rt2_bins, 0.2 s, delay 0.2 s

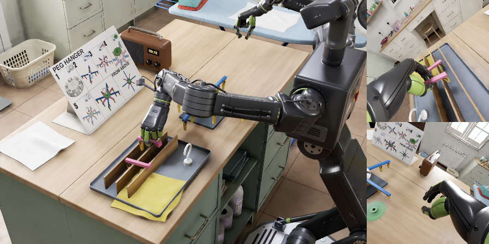R 486 -379 221, 0 26 -97, 99 12 3, 15, tips 15 31 125, 24 62 125, 6 62 125, -10 41 66, -21 39 59. L 508 338 121, 0 0 -100, 5 -100 0, 6, tips 15 -36 124, 24 -56 125, 6 -58 125, -10 -42 57, -22 -41 51. Base. Camera -228 1393 1162, 40 -69 -60, -87 -50 0

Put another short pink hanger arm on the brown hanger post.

0 128 128 128 128 128 128 214 128 128 128 128 128 128 128 128 128 128 128 128 128 128 128 128 120 152 129 127 124 255 128 128 128 128 128 128 128 128 128 128 128 128 128 128 128 128 128 128
